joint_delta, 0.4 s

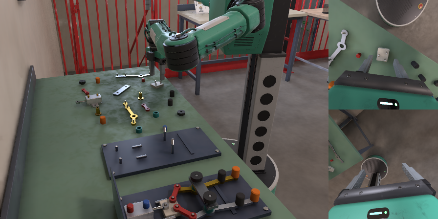R joints 94 64 -67 119 -75 112 -116, 457 -323 1142, -1 0 -100, -9 -100 0, 110. L joints 78 45 -88 128 79 -90 118, 431 150 915, 0 0 -100, -58 82 0, 62. Torso joints 629. Base. Camera 471 1393 1397, -5 -88 -47, -100 6 0

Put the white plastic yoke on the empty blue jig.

R501500501501502501502500 L495500497498494502500500
